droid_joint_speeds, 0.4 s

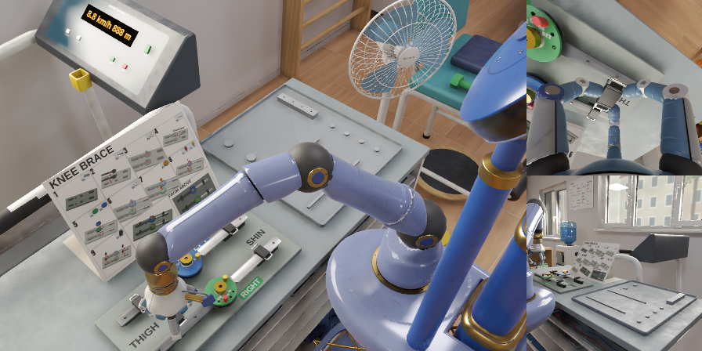R joints -44 47 24 69 -19 68 -20, 370 479 102, 0 -1 -100, 3 100 -1, 30, tips 0 -25 132, 19 11 132, -19 11 132. Torso joints 540. Base. Camera -133 784 1138, 44 -53 -72, -76 -65 1

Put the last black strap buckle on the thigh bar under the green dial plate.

[-0.06, 0.11, -0.01, -0.12, -0.02, 0.01, 0.02, 0.89, 0.000, 0.000, 0.000, 0.000, 0.000, 0.000, 0.000, 0.000, 0.000, 0.000, 0.000, 0.000, 0.000]
